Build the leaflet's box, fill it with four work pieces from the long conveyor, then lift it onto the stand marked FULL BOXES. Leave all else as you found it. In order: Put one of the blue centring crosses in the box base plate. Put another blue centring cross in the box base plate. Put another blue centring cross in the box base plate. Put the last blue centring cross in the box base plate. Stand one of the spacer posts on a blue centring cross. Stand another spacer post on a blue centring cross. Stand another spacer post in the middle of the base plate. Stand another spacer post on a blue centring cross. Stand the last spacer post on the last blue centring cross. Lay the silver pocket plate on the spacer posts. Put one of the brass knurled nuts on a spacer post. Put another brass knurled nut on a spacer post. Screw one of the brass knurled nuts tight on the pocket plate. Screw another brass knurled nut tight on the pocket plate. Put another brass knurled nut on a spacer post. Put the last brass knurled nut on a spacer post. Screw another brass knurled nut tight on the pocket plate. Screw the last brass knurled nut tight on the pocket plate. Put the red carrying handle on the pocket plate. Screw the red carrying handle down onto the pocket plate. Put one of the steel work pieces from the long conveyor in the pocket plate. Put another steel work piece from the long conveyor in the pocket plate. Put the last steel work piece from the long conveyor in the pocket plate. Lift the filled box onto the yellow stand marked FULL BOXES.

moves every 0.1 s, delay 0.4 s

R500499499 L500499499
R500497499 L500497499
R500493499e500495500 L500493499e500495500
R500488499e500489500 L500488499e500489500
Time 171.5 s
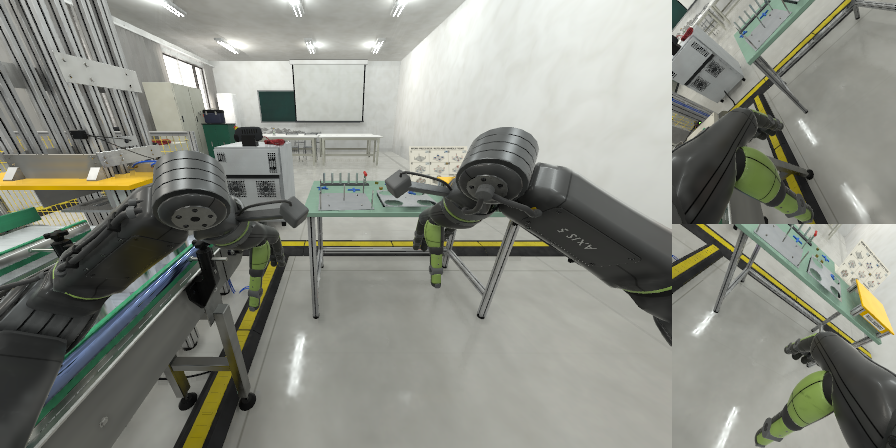C524 R543560341500600499510501599096t515488623i521606624m504606625r487607622l472604602e601549290 L467565334500600501491501400096t515512623i521394624m504394625r487393622l472396602e402559305 E506525

R500483499e500484500 L500483499e500484500
R500478499e500480500 L500478499e501480500
R500475499e499478500 L500475499e501478501
R500477499e499480500 L500477499e501480501
R500483498e500484500 L500483499e500484500
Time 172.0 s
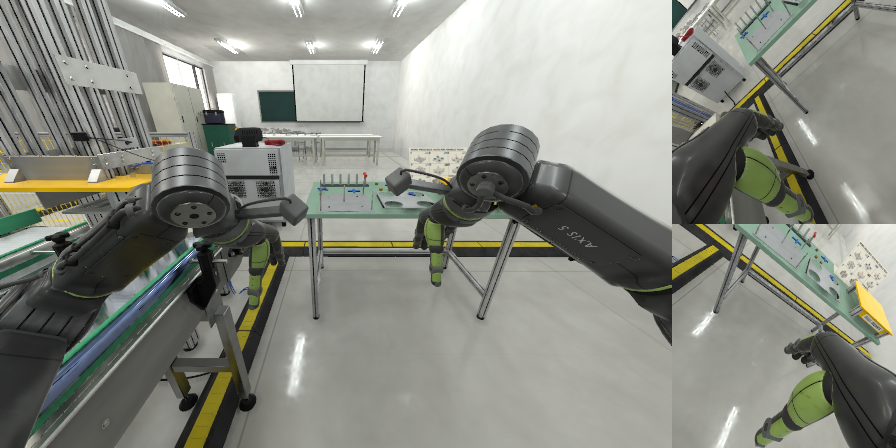C524 R543559341500600499510501599096t515488623i521606624m504606625r487607622l472604602e601549290 L467564334500600500491500400096t515512623i521394624m504394625r487393622l472396602e402560305 E506525

R500484499e500485500 L501484499e499484501
R500483499e500484500 L500483499e500483500
R500482499e500484500 L500482499e500484500
R500483499e500485500 L500483499e500485500
R500484499e500485500 L500484498e500485500
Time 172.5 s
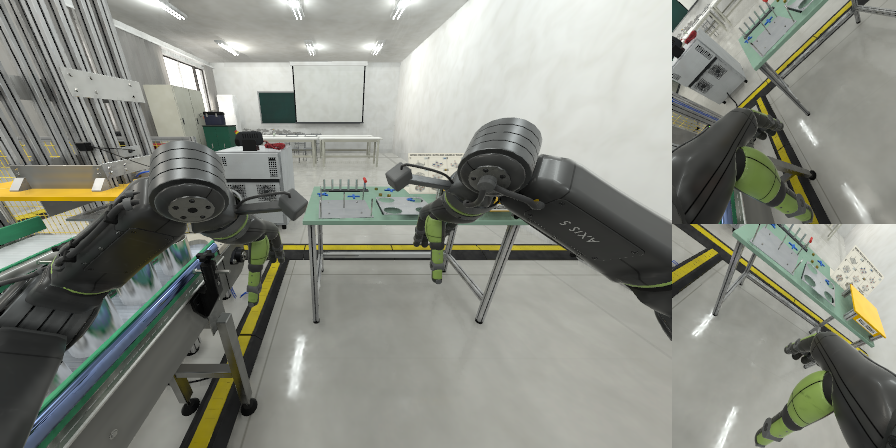C524 R543558340500600499510501599096t515488623i521606624m504606625r487607622l472604602e601547290 L467563334500600500491500400096t515512623i521394624m504394625r487393622l472396602e402558305 E506525

R500485499e500486500 L500485498e500485501
R500485499e501486500 L500485499e500486500
R500483499e500484500 L500483499e500484500
R500483498e500484500 L500483499e500484500
R500482498e500484500 L500482499e500484500
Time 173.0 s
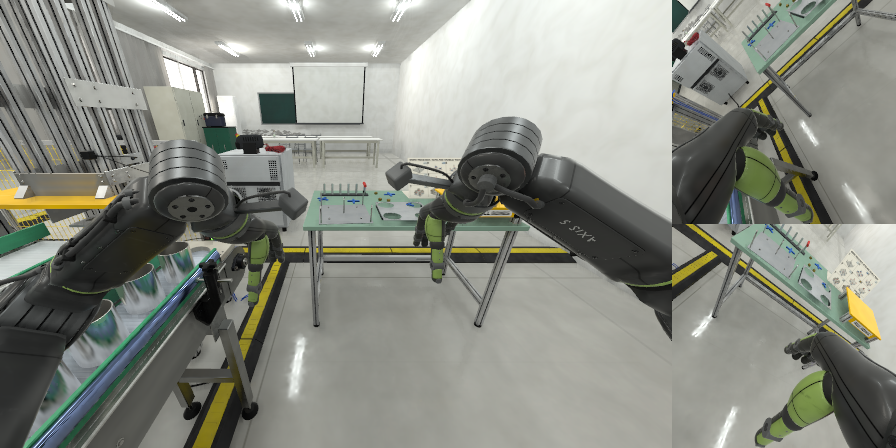C524 R542558341500600499510501599096t515488623i521606624m504606625r487607622l472604602e601547290 L467562334500600500491500400096t515512623i521394624m504394625r487393622l472396602e402558305 E506525

R500483499e500485500 L500483499e500484501
R500484499e500485501 L501484499e500485500
R500480499e500482500 L501481499e500481501
R500480499e500481500 L500480499e500482500
R500481498e500482500 L499480498e500483500
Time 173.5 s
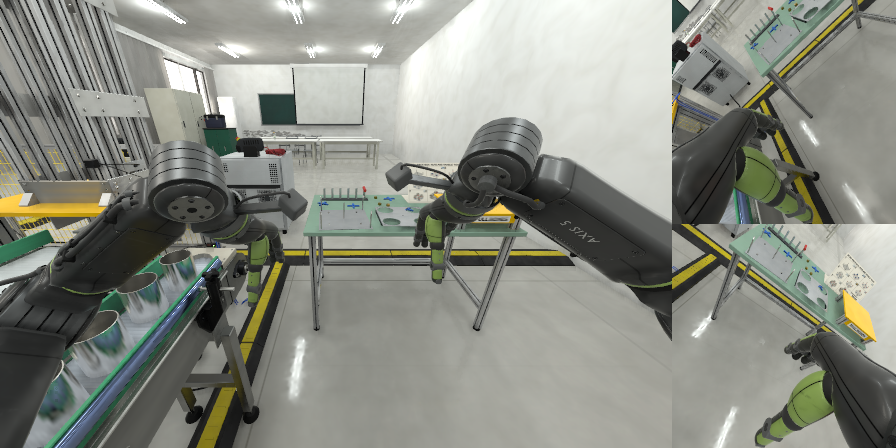C525 R542557340500600499510501599096t515488623i521606624m504606625r487607622l472604602e601548290 L467562334500600501491501400096t515512623i521394624m504394625r487393622l472396602e402558305 E506525

R500481498e500482500 L500480498e500482500
R501481499e500483500 L500481499e500482500
R501482499e500484500 L500483499e500484500
R500484499e500485500 L500484499e500485500
R500487499e501487500 L500487499e499487500
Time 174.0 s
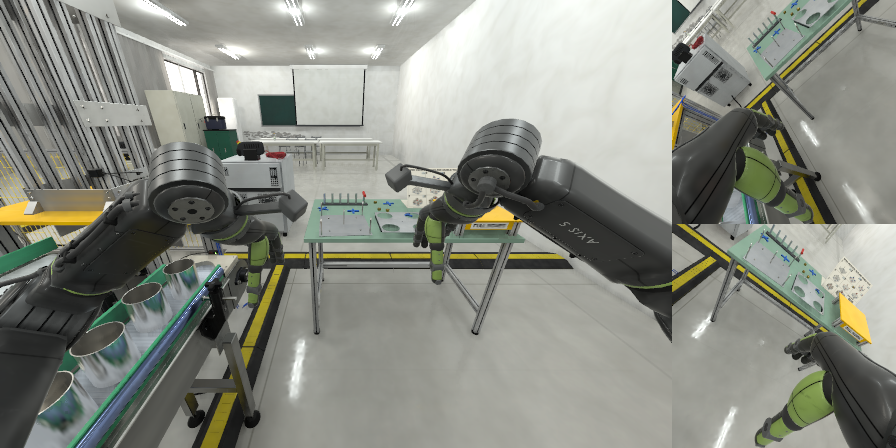C525 R542558340500600499510501599096t515488623i521606624m504606625r487607622l472604602e601548290 L467563334500600500491500400096t515512623i521394624m504394625r487393622l472396602e402559305 E506525

Re501491500 Le498491499
R500497498 L500497498
hold
hold
L501498499
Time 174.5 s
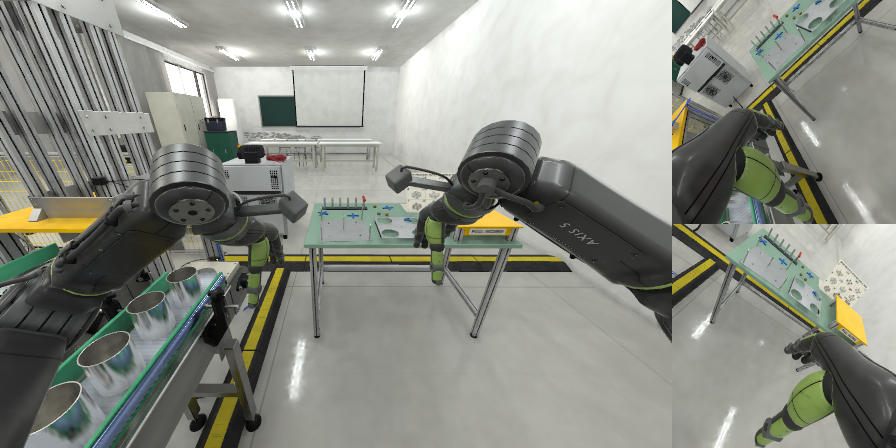C525 R543559340500600499510501599096t515488623i521606624m504606625r487607622l472604602e601548290 L467564334500600500491500400096t515512623i521394624m504394625r487393622l472396602e402559305 E506525

hold
R500499499
R498501499499500502500
R494503498498499505500
R490505496497498508500
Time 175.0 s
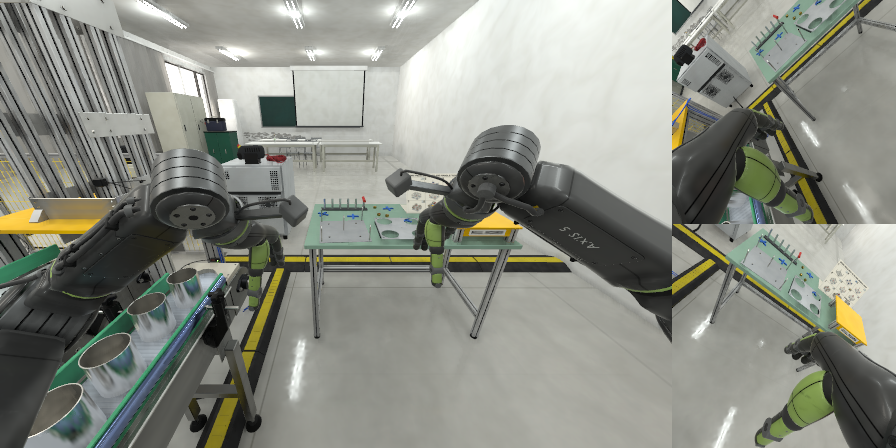C525 R543559340500600499510501599096t515488623i521606624m504606625r487607622l472604602e601548289 L467564334500600500491500400096t515512623i521394624m504394625r487393622l472396602e402559305 E506525

R486506494496498511500e503506499
R482508492494497514500e504506498
R479508490492497517500e503510499
R475507488490498521500e505514498
R472505486487499524500e503515499
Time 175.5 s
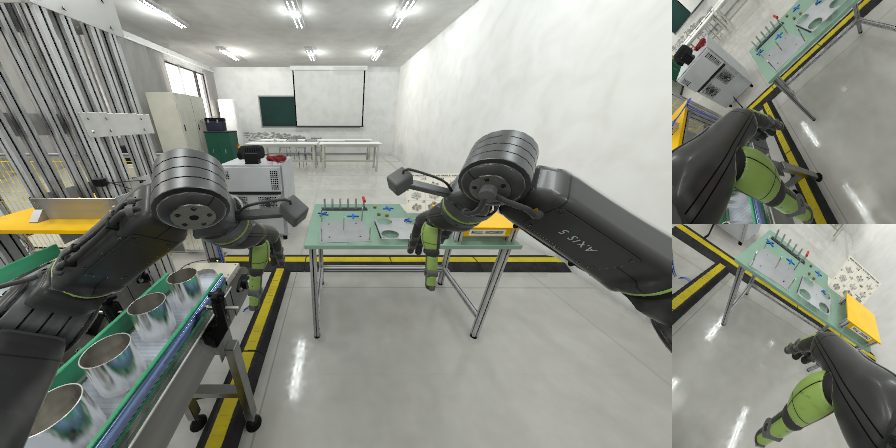C525 R539562339491600495508505600096t515488623i521606624m504606625r487607622l472604602e601550290 L467564334500600500491500400096t515512623i521394624m504394625r487393622l472396602e402559305 E506525

R471501484485499527500e504517498
R470496482483500530500e506520497
R471489480480502533500e506519495
R473483481476503535500e506520494
R478474483472505537500e506521493
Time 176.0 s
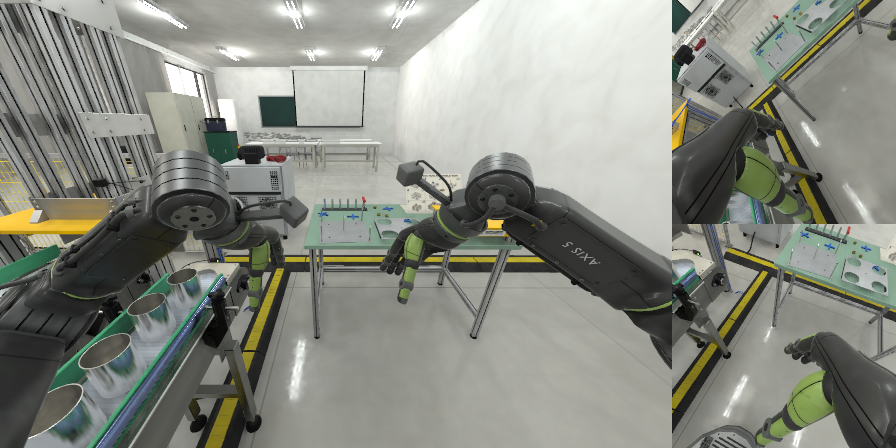C525 R524565333457587477499525597096t515488623i521606624m504606625r487607622l472604602e604556289 L467565334500600500491500400096t515512623i521394624m504394625r487393622l472396602e402559305 E506525

R485467488469506538500e509522490
R492462494466507540500e507524490
R501455501462509540500e507523489
R510453508458509541500e508521487
R520454515455508541500e508520486
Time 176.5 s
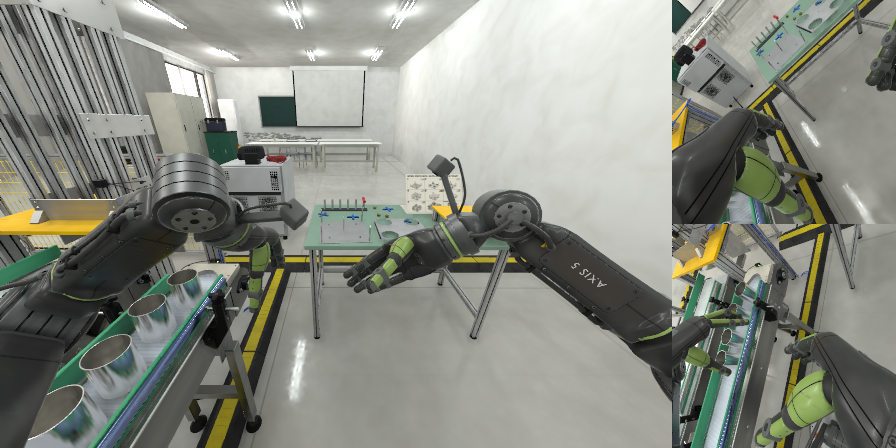C525 R508555323415528455477557579096t515488623i521606624m504606625r487607622l472604602e607567286 L467565334500600501491501400096t515512623i521394624m504394625r487393622l472396602e402559305 E506525

R529457521451506541500e507519486
R536466527448504541500e506518486
R541477532446503541500e507517485
R544491535444501541500e507516484
R545508535443499540500
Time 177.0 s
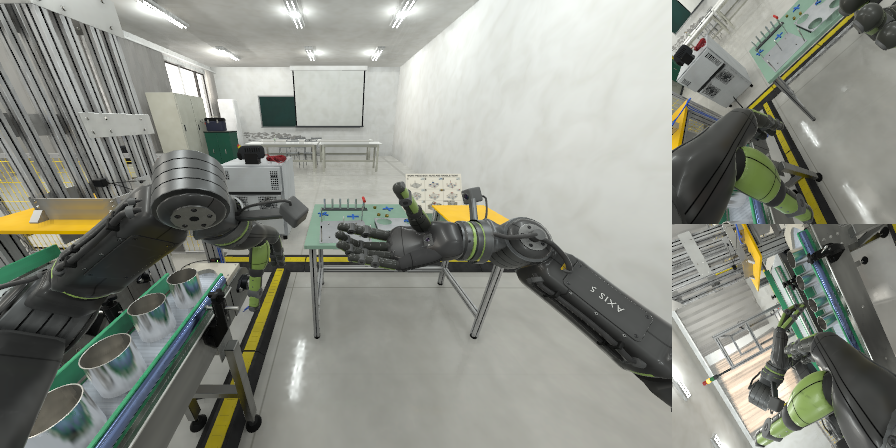C525 R515525330429430492431566528096t515488623i521606624m504606625r487607622l472604602e612579278 L467565334500600500491501400096t515512623i521394624m504394625r487393622l472396602e402559305 E506525

R542523534444499539500
R537538530444499538500
R531551523444499538500
R524559513446499536500
R518565504447500533500e504510484
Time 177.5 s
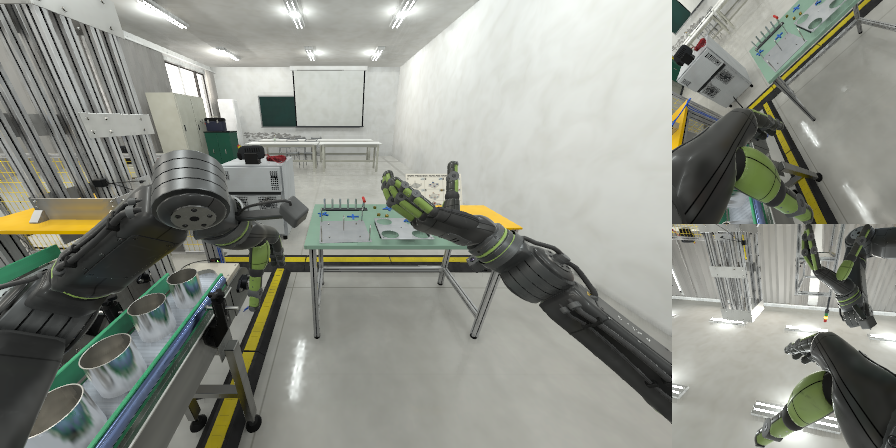C525 R540524352488436576401503487096t515488623i521606624m504606625r487607622l472604602e616586269 L467565334500600500491500400096t515512623i521394624m504394625r487393622l472396602e402559305 E506525

R514568495449502530500e503510485
R512567486452504525500e506505484
R515564481455506518500e508500484
R520558477459507512500e508496484
R524552474463508507500e510493483
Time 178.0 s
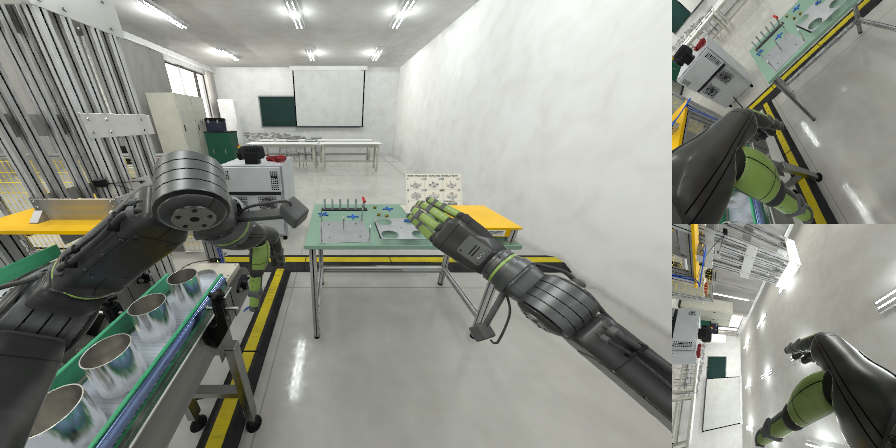C525 R553557360501521598419443514096t515488623i521606624m504606625r487607622l472604602e619591261 L467565334500600500491500400096t515512623i521394624m504394625r487393622l472396602e402559305 E506525

R527544472468507503500e509492484
R528538471471505501500e508492485
R527529471475504499500e507491487
R524523471478503499500e506491488
R520518473480501499500e505491491
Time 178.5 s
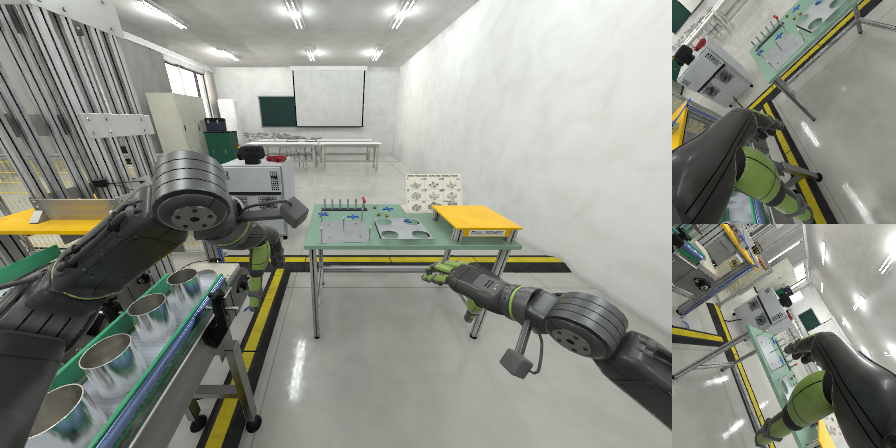C525 R563592348497583555439455566096t515488623i521606624m504606625r487607622l472604602e623590252 L467565334500600500491501400096t515512623i521394624m504394625r487393622l472396602e402559305 E506525

R516513476483500499500e504492493
R513508479487500499500e503494494
R510506482489501500500
R506504486492500500500
R503501491495500500500
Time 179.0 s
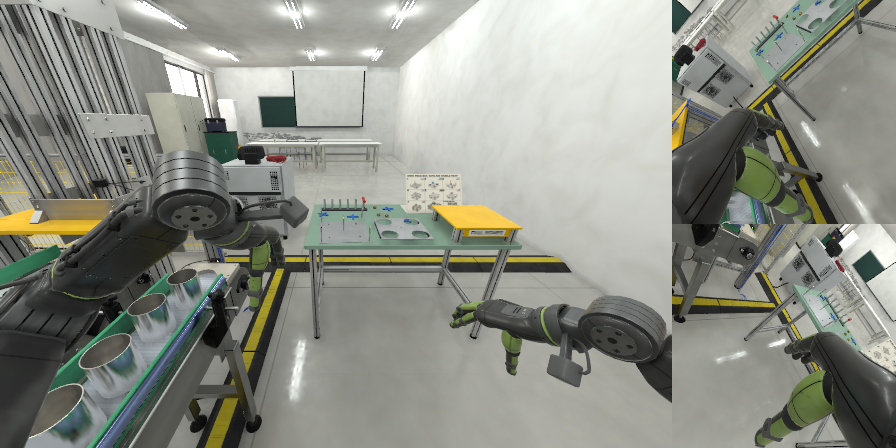C524 R576607331500599515443487581096t515488623i521606624m504606625r487607622l472604602e627585244 L467565334500600500491501400096t515512623i521394624m504394625r487393622l472396602e401559305 E506525

hold
R500499498
hold
hold
hold
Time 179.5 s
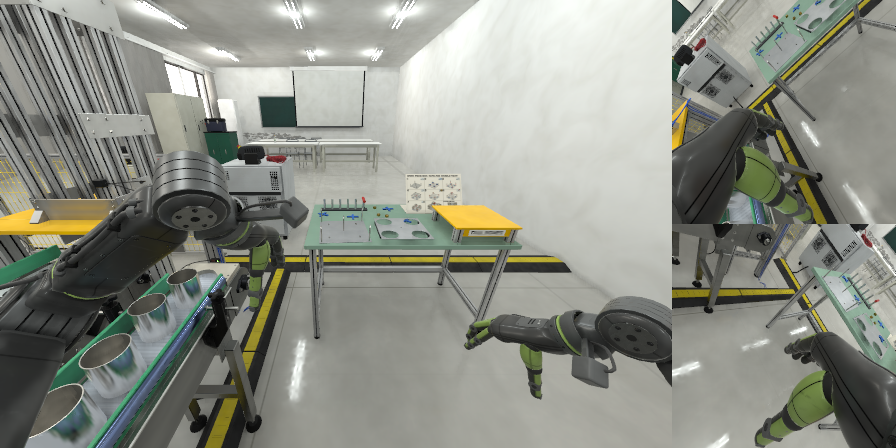C524 R581610324500600500444500583096t515488623i521606624m504606625r487607622l472604602e629582241 L467565334500600500491500400096t515512623i521394624m504394625r487393622l472396602e401559305 E506525

hold
hold
R498497499
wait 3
L491510500500505500500e484503489
L483522500500510500500e466505475
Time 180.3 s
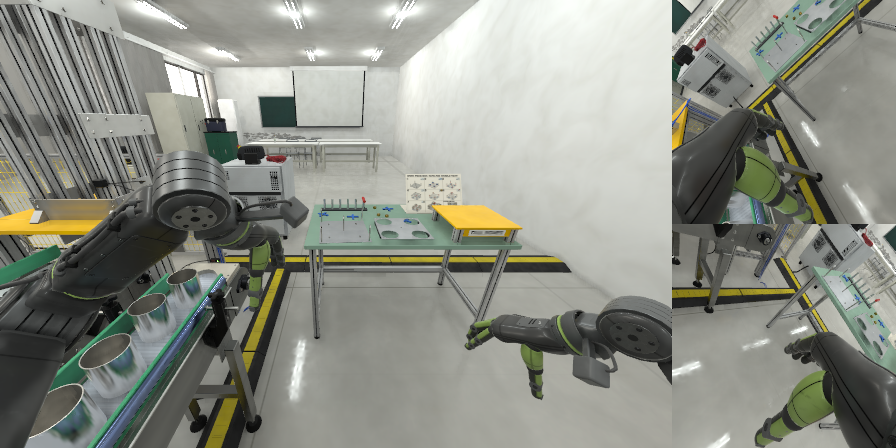C524 R580609324500600500444500583096t515488623i521606624m504606625r487607622l472604602e629582241 L467565334500600500491500400096t515512623i521394624m504394625r487393622l472396602e401559305 E506525

L476531501500514499500e458511465
L472535501500517499500e459517460
L471538502500518499500e465522459
L472538502500518499500e469521458
L472539502500518500500
L473538502500518500500
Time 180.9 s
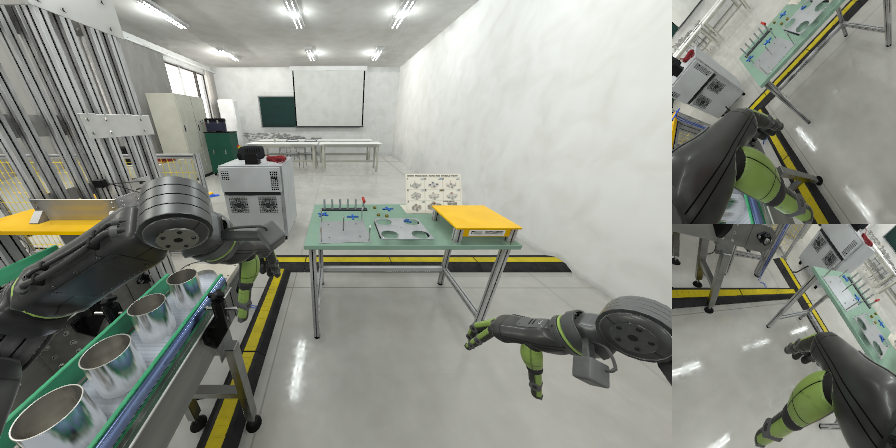C524 R580609323500600500444500583096t515488623i521606624m504606625r487607622l472604602e629582241 L462573334500600500478500403096t515512623i521394624m504394625r487393622l472396602e390561296 E506525

L473537502500517500500
L474536502501516499500
L478530502501514499500
L483523501501511500500
L490512500500506500500
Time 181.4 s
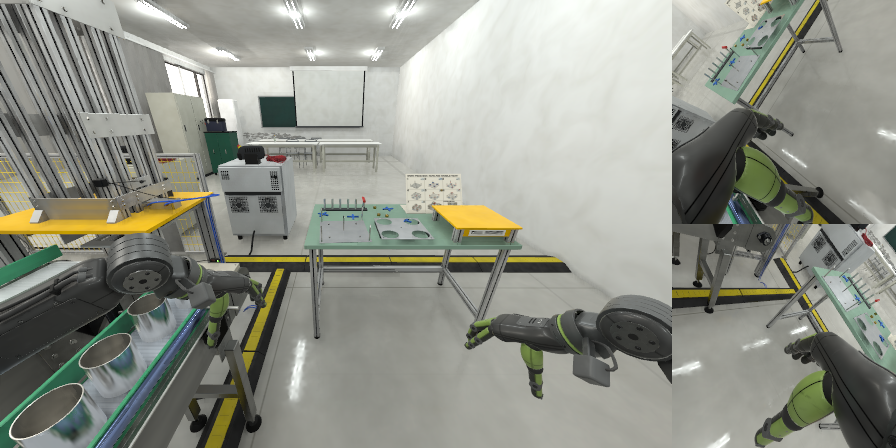C524 R581609324500600500444500583096t515488623i521606624m504606625r487607622l472604602e629582241 L445596336500600500443500418096t515512623i521394624m504394625r487393622l472396602e373570271 E506525

L497503500500502500500
L500499499
hold
hold
hold
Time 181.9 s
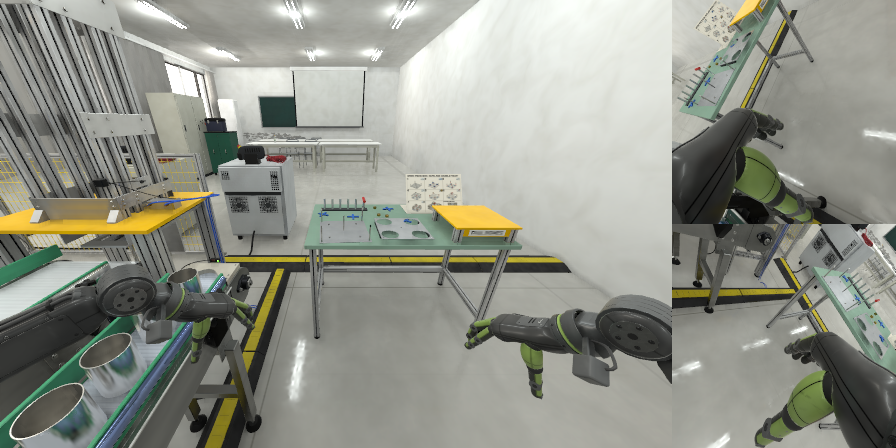C524 R581609324500600500444500583096t515488623i521606624m504606625r487607622l472604602e629582241 L437609338501600500429500430096t515512623i521394624m504394625r487393622l472396602e370570264 E506525

L500499498
L500498498
hold
hold
hold
B501500500
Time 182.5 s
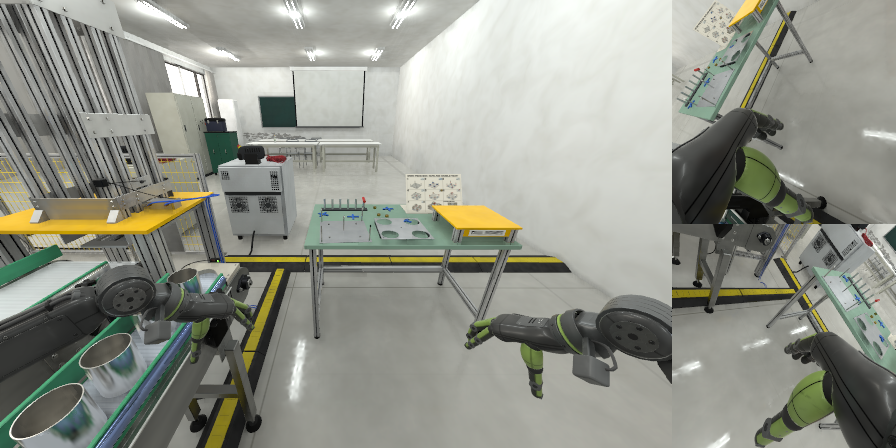C524 R581609324500600500444500583096t515488623i521606624m504606625r487607622l472604602e629582241 L436609337500600500429500430096t515512623i521394624m504394625r487393622l472396602e370569264 E506525

B503500500
B507499500
B512498501
B516498501
B519497501
B523497502
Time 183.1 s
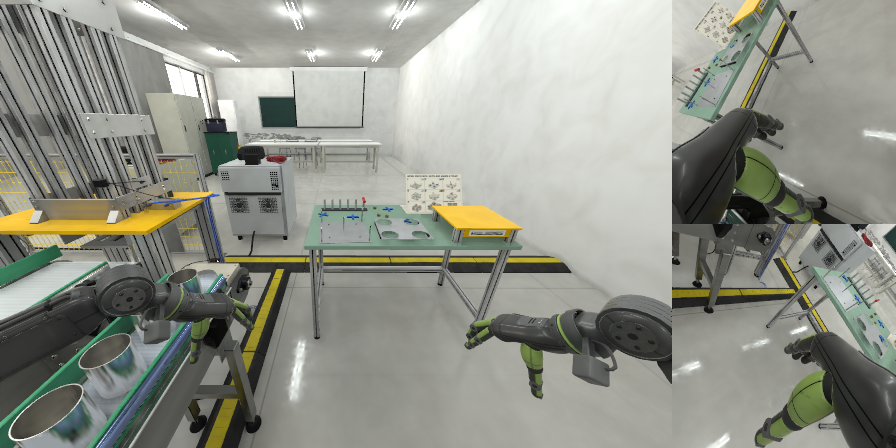C524 R581609324500600500444500583096t515488623i521606624m504606625r487607622l472604602e629582242 L436609338500600500429501430096t515512623i521394624m504394625r487393622l472396602e370569265 E506525

B527496502
B530496502
B534496502
B537495502
B541494502
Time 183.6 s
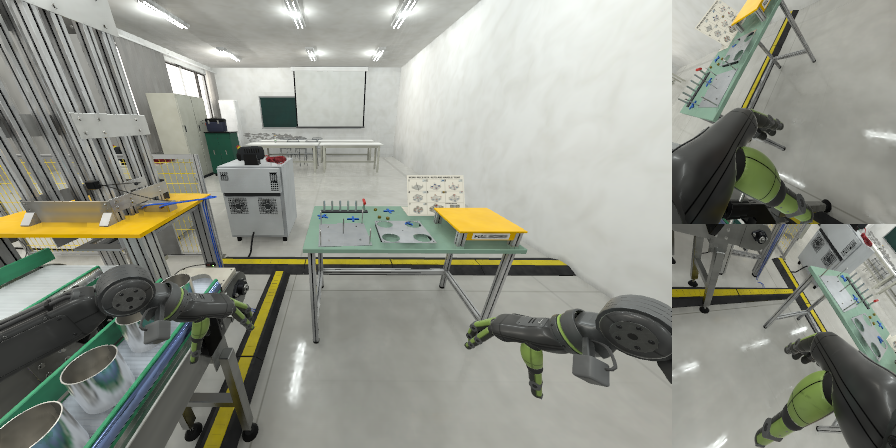C524 R581609324500600500444500583096t515488623i521606624m504606625r487607622l472604602e629582240 L436609337500600500429501430096t515512623i521394624m504394625r487393622l472396602e370569263 E506525

B544494503
B547494503
B549494503
B551494503
L500499499 B554493504
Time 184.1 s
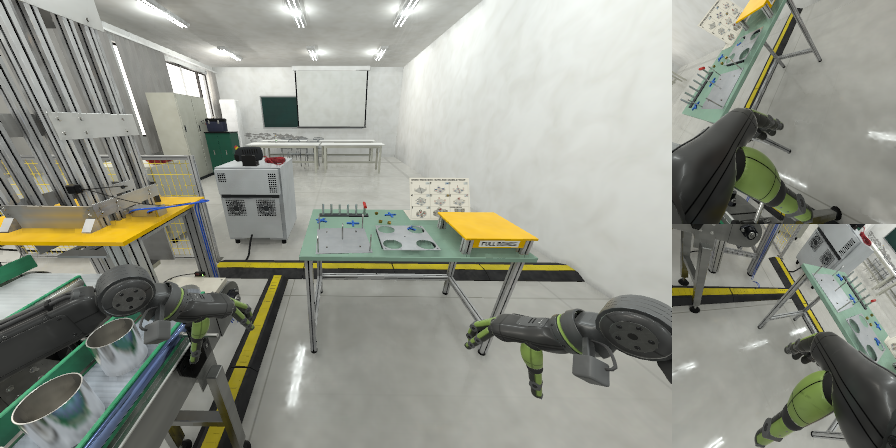C524 R581609324500600500444500583096t515488623i521606624m504606625r487607622l472604602e629582239 L436609338500600500429501430096t515512623i521394624m504394625r487393622l472396602e370569262 E506525

B556492504
B559492504
B561492504
B562492504
B563492504
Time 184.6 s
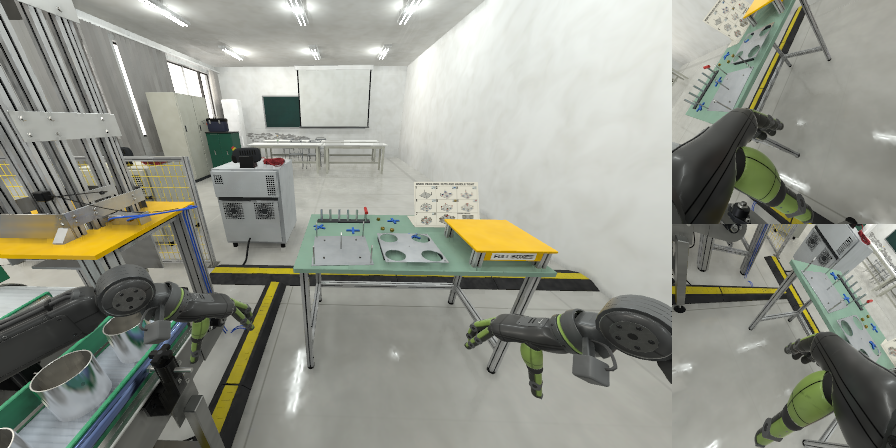C524 R581609324500600500444500583096t515488623i521606624m504606625r487607622l472604602e628582238 L437609337500600500429500430096t515512623i521394624m504394625r487393622l472396602e370569262 E506525

B564492504
B565491504
B566491504
B566491504
B567491504
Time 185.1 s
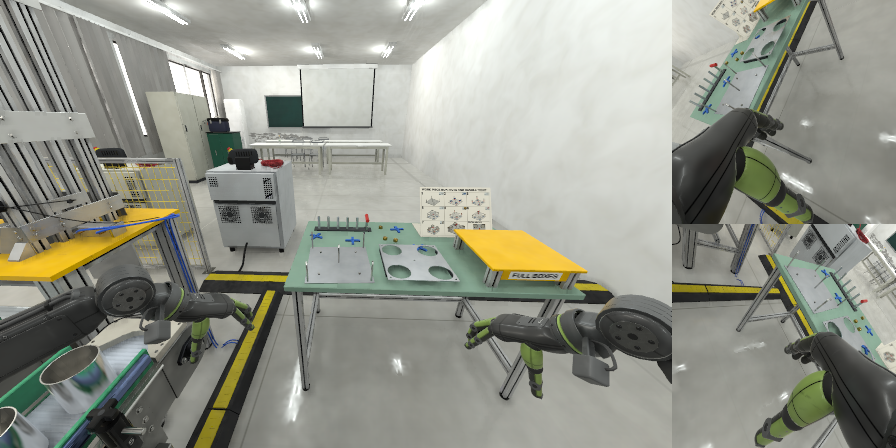C524 R581609324500600500444500583096t515488623i521606624m504606625r487607622l472604602e628582237 L436609337500600500429500430096t515512623i521394624m504394625r487393622l472396602e369569261 E506525

B567491504
B567492504
B566492504
B565491504
B564491504
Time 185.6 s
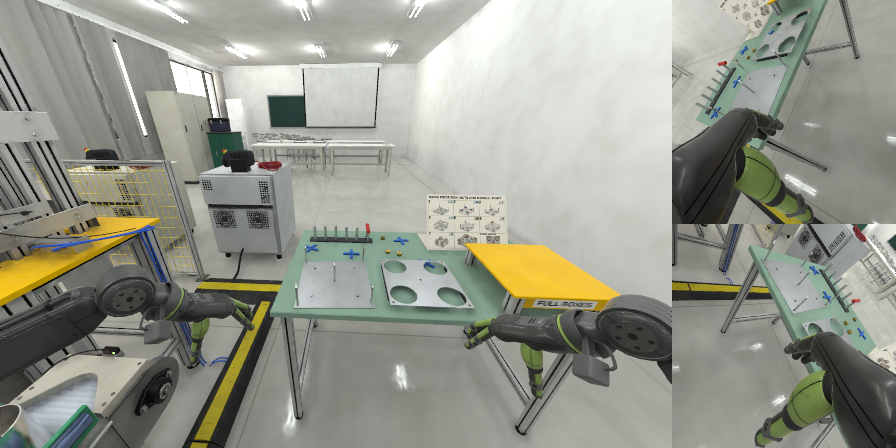C524 R581609324500600500444500583096t515488623i521606624m504606625r487607622l472604602e628582237 L437609337500600500429500430096t515512623i521394624m504394625r487393622l472396602e369569261 E506525

B563492504
B561492504
B559492504
B558492504
B556493504
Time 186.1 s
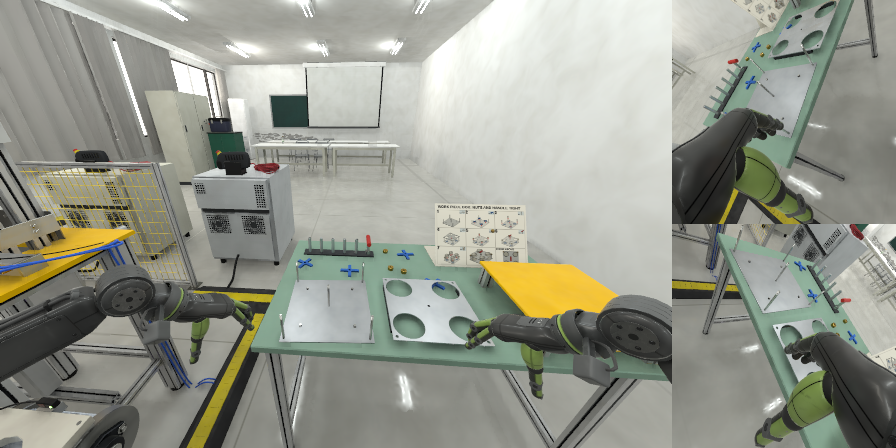C524 R581609324500600500444500583096t515488623i521606624m504606625r487607622l472604602e628582237 L436609337500600500429500430096t515512623i521394624m504394625r487393622l472396602e369569261 E506525

B554493503
B552493503
B549494503
B545494503
B543494503
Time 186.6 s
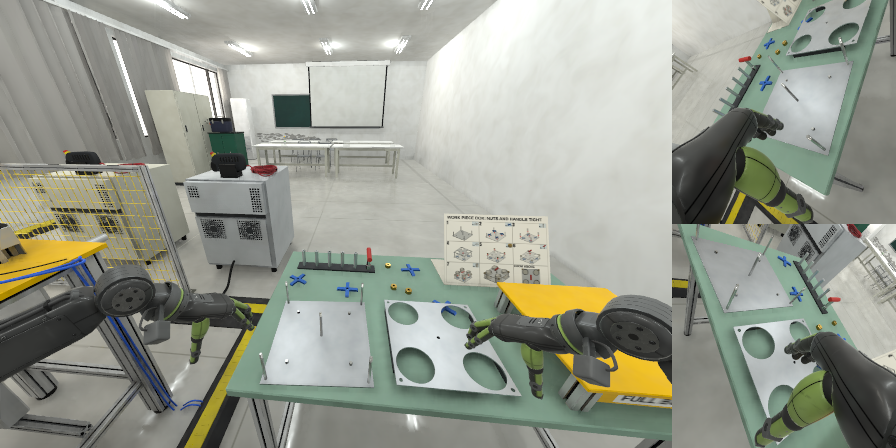C525 R580609323500600500444500583096t515488623i521606624m504606625r487607622l472604602e629582241 L436609337500600500429500430096t515512623i521394624m504394625r487393622l472396602e370569264 E506525

B540495503
B536495502
B533496502
B530496502
B526497502
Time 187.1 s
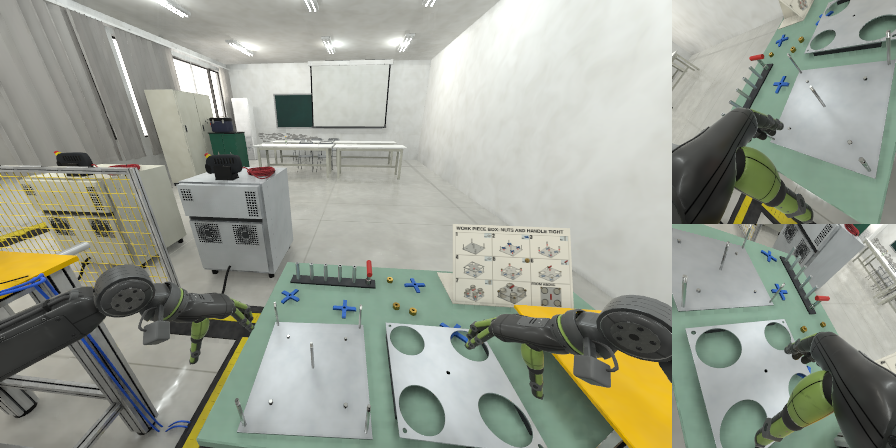C525 R581609323500600500444500583096t515488623i521606624m504606625r487607622l472604602e628582238 L436609337500600500429500430096t515512623i521394624m504394625r487393622l472396602e369569262 E506525

B522497501
B519497501
B515498501
B510499501
B506499500
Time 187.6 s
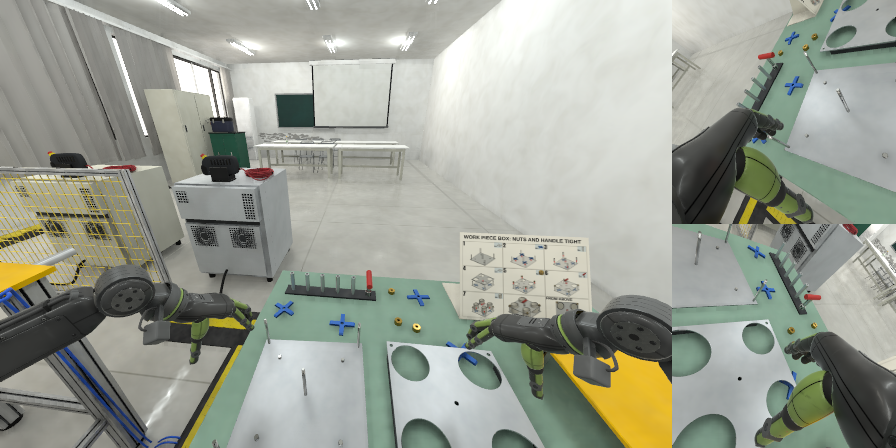C525 R580609323500600500444500583096t515488623i521606624m504606625r487607622l472604602e629582239 L436609337500600500429500430096t515512623i521394624m504394625r487393622l472396602e369569262 E506525

hold
R500499498
hold
hold
hold
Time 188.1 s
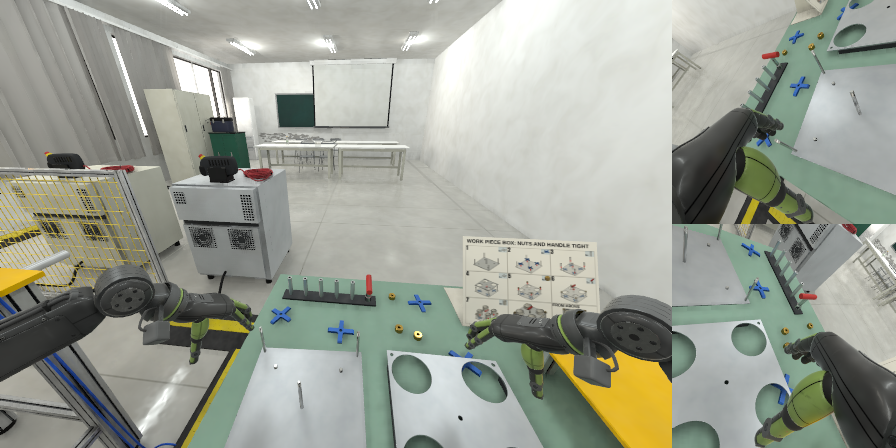C525 R581609323500600500444500583096t515488623i521606624m504606625r487607622l472604602e629582240 L436609337500600500429500430096t515512623i521394624m504394625r487393622l472396602e370569263 E506525

E500501
E497517
E491545
E484575
E480592
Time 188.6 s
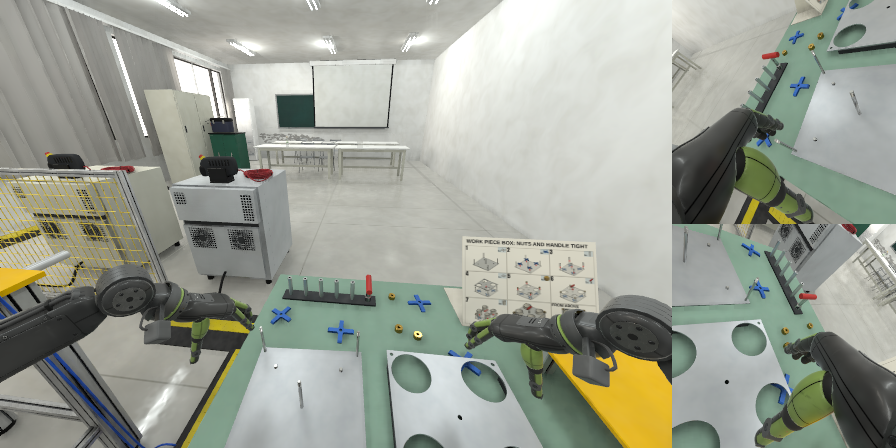C524 R581609324500600500444500583096t515488623i521606624m504606625r487607622l472604602e629582241 L437609337500600500429500430096t515512623i521394624m504394625r487393622l472396602e370569264 E506525

E481587
E487562
hold
hold
hold
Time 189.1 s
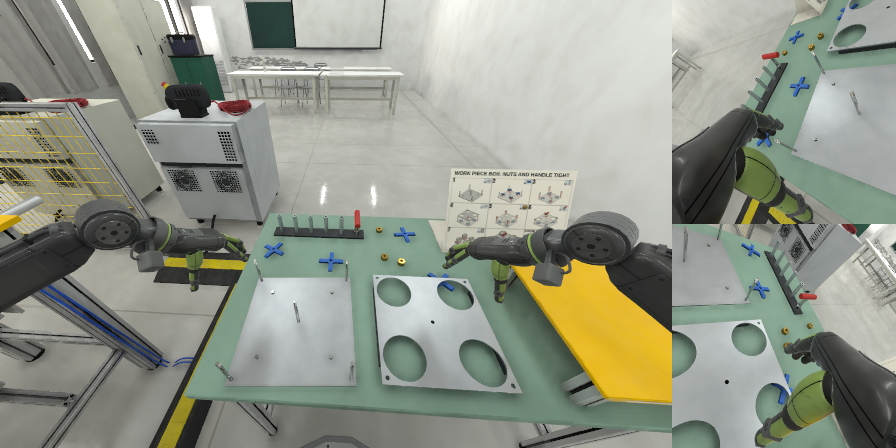C545 R573602332500600500437500578096t515488623i521606624m504606625r487607622l472604602e628575254 L428601335500600500434500425096t515512623i521394624m504394625r487393622l472396602e368562257 E501545

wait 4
Li499500500m500504500
Li498500500m500524497r500516501l500505502
Li496500500m501550480r500544493l502529507
Li495500500m502554456r502562465l506557491
Lm502533457r503547448l507557463
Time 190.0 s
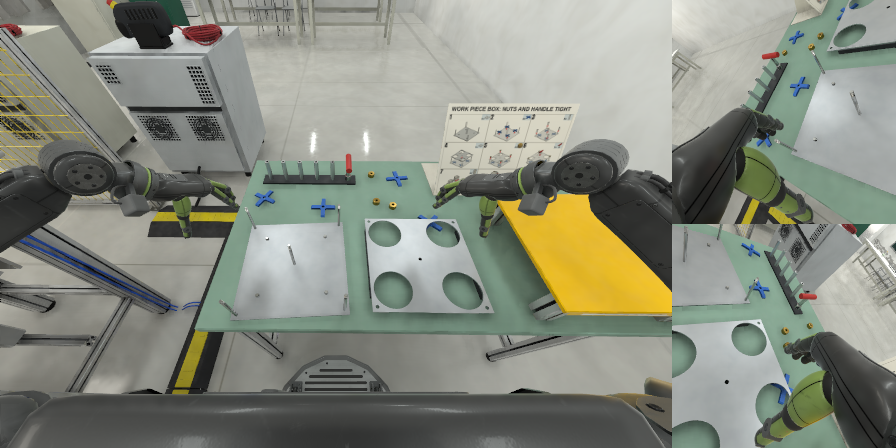C552 R571600336500600500436500576096t515488623i521606624m504606625r487607622l472604602e627573258 L426599335500600500436500423096t515512623i521394624m504394625r487393622l472396602e367560255 E500552

Lm501511475r502518458l504531455
Lm500502493r501503482l501507468
Lm500501495l500500490
Lr500500496l501500495
Ri499500500m500496500
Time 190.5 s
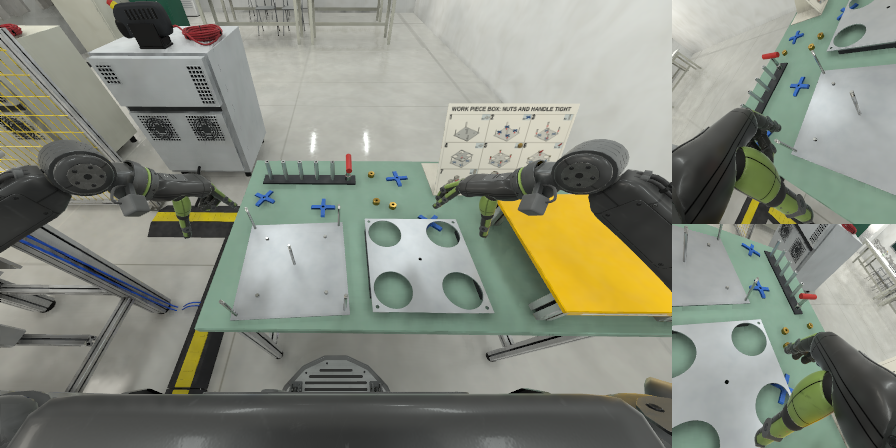C552 R571600336500600500436500576096t515488623i521606624m504606625r487607622l472604602e627573258 L426599335500600500436500423073t515512623i516396624m506454585r489458588l478455592e367560255 E500552

Ri498500500m500476497r500484501l500495503 Ll500500498
Ri496500500m501450480r500456492l502471507
Ri495500500m502446456r502438465l507442492
Rm502467457r503454448l507442462
Rm501489475r502481457l503468453 Ll500499500
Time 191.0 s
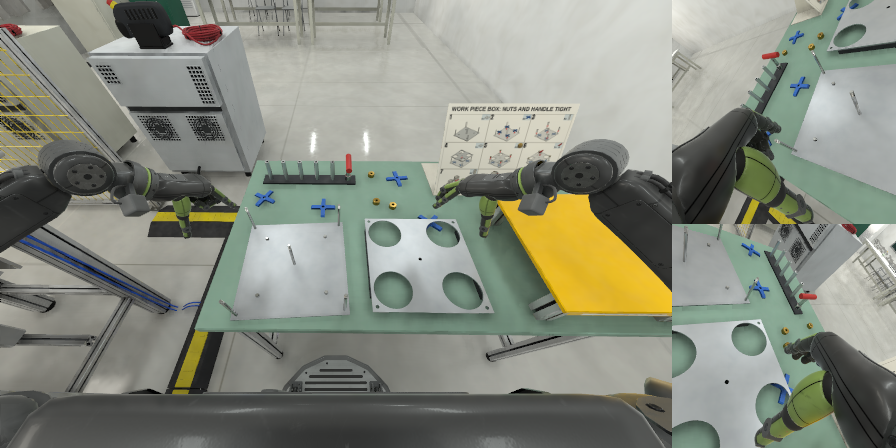C552 R571600336500600500436500576096t515488623i521606624m504603625r487606622l472604602e627573258 L426599335500600500436500423071t515512623i515396624m506456574r490460567l479461560e367560255 E500552

Rm500498493l500495469
Rm500499495l500502488
R499499499t500503501i500497501r500500497l501501496 Lt500497501i500503501
R490499505t500512501i500488501r500500498 L501499507500496500500t500488501i500512501
R478499513t500511501i500488501 L502499517500492500500t500489501i500512501
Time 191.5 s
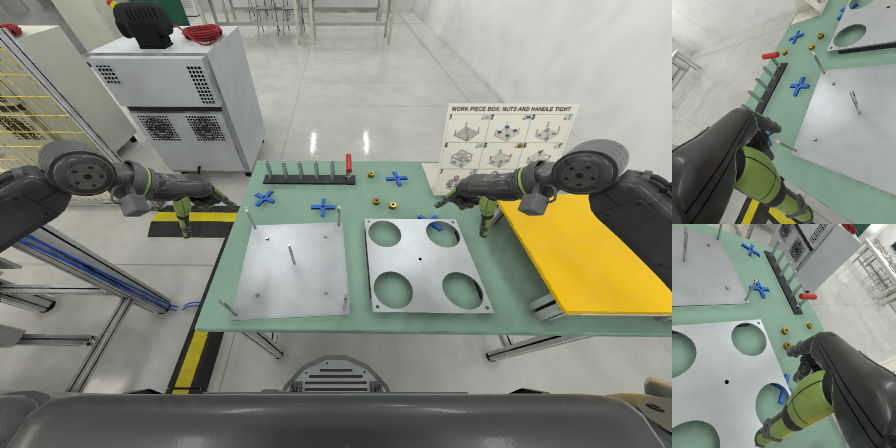C552 R571600336500600500436500576071t515488623i515604624m506545579r490540573l478537572e627573258 L426599335500600500436500423071t515512623i515396624m506456574r490460566l478461559e367560255 E500552

R467499520500499500500t500511500i500490496 L503499526500488500500t500489500i500510496
R460499525t500509495i500490488 L503499533500486500500t500491495i500510488
R456499526501499500500t500511489i501488483 L503500536500484500500t500489489i501512483
R455499526501499500500t501512483i501490486 L504499536500483501500t501488483i501510486
R456498524501499500500t501510487 L505498535501483501500t501490487
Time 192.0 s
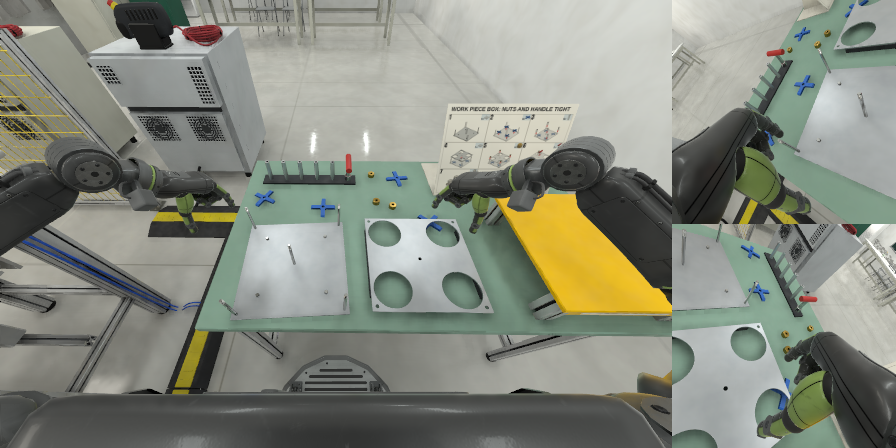C551 R564600340500600500435500576054t515499624i515591626m506544574r490540566l479539560e621579268 L426599340500600500442500418054t515501624i515409626m506456574r490460566l478461559e369563262 E500552

R456498524501499500500t500507493i500497499 L505498536501483501500t500493493i500503499
R456499525501498500500i500497500 L504500537501483501500i500503500
R456499526i500499500 L504501537501483500500i500501500
R457499526t500504499i500497499m500500499r500500499l500500499 L504503537501483500500t500496499i500503499m500500499r500500499l501500499
R457499525501499500500t500500499i500499500m500499500r501500500l500499500 L505506536500483501500t500500499i500501500m501500500l501500500
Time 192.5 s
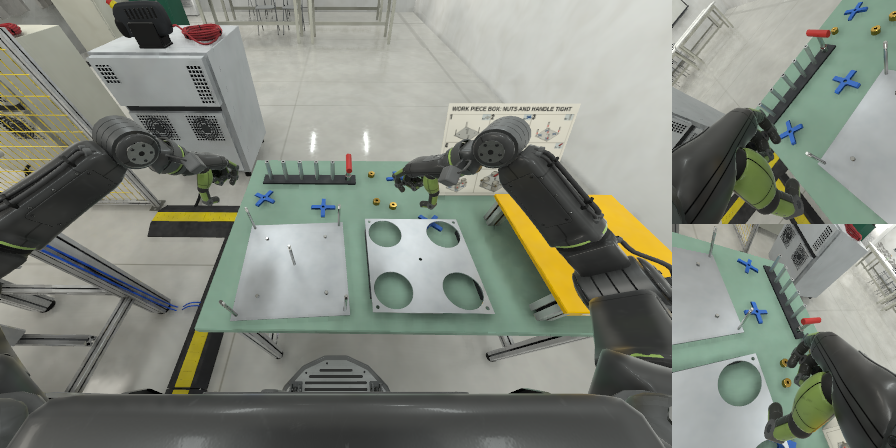C552 R543600352500600500434500575030t517515609i516576607m506544574r490540566l479539560e607584286 L428599357500600500467500406030t517485609i516424607m506456574r490460566l478461559e376568274 E500552

R457500525t500503499i500496499m500500499r500500499l500500499 L505510534500484501500t500497499i500504499m500500499r500500499l500500499e527501527
R457501525501499500500t500499500i500500501m500500501r500500501l500500501 L504515532501485501500t500501500i500500501m500500501r500500501l500500501
R458506525t500502500i500498500m500500499r500500499l500500499 L503520529501486501500t500498500i500502500m500500499r500500499l500500499
R459512524501499500500t501500500i500502500m500500501r500500501l500500501 L503525526501488500500t501500500i500498500m500500501r500500501l500500501
R463521522 L503529521501490500500
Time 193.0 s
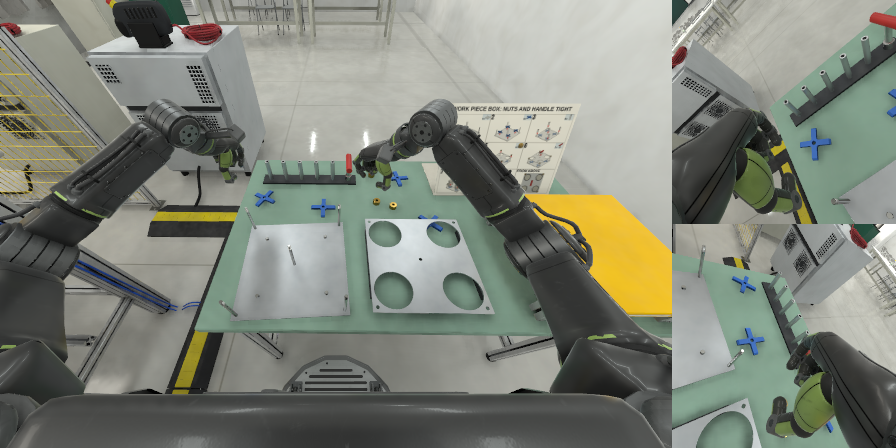C552 R517600368500600499432501573023t516520606i517572607m506543574r490540566l479539559e581582305 L431602379500600499501499400023t516480606i517428607m507456574r490460566l479461559e392571293 E500552

R467529519501499501500t500499500i500502500 L503533515501492501500t500501500i500498500
R474538515501499501500 L502536510501495501500
R482544511501499501500 L502537506501497500500r500500499
R489548506 L501535503500498500500
R495548503 L501532500
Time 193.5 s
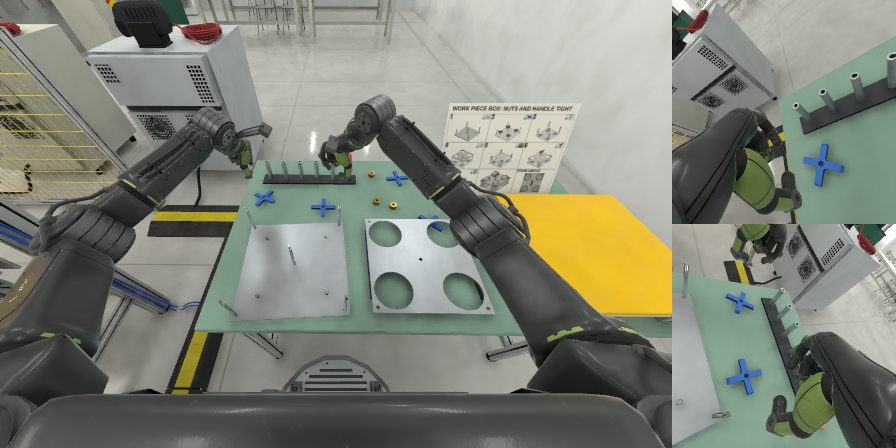C552 R496605380501600499431501572022t517521606i517572607m506543574r490540566l478539560e562579310 L432613393500600499522499402022t517479606i517428607m506456574r490460566l478461559e403574300 E500552

R499543500e491508496 L501527499501499500500
R501534499e496501499 L501521499
R503520499e497499500 L501512499
Re497500500
hold
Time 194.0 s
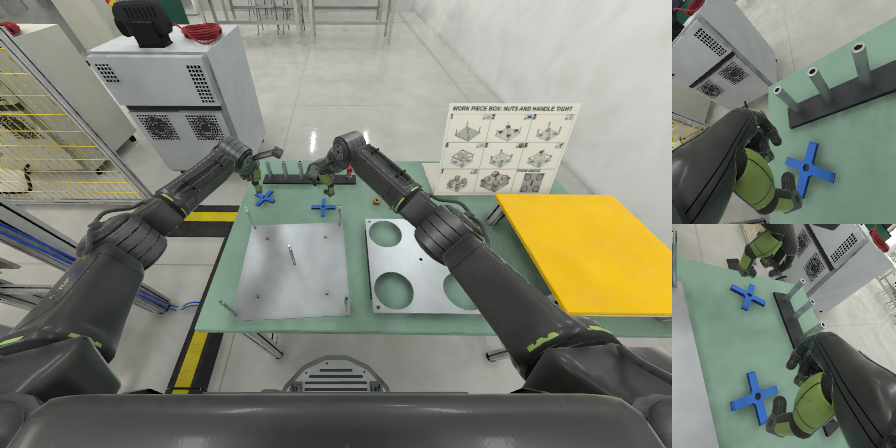C552 R487629386500600499430501571023t516521606i517573607m506543575r490540566l478539560e549584309 L432633397500600499528499404023t516479606i517427607m506456575r490460566l478461560e410581301 E500552

hold
hold
hold
R502499498
R503499498
